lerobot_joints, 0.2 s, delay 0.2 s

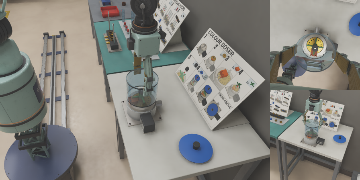R joints 27 30 114 0 36 152, 630 -302 183, 0 0 -100, 3 -100 0, 133. Torso joints 165. Base. Camera 426 -978 786, 18 71 -68, 97 -24 1
{"j1.pos": 26.6, "j2.pos": 29.6, "j3.pos": 114.5, "j4.pos": -0.4, "j5.pos": 36.1, "j6.pos": 152.2, "grip.pos": 76, "t1.pos": 164.9, "forward.pos": 0.0, "left.pos": 0.0, "turn_left.pos": 0.0}

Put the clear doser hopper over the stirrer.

{"j1.pos": 26.7, "j2.pos": 30.0, "j3.pos": 114.7, "j4.pos": -0.4, "j5.pos": 35.4, "j6.pos": 152.1, "grip.pos": 62, "t1.pos": 164.9, "forward.pos": 0.0, "left.pos": 0.0, "turn_left.pos": 0.0}
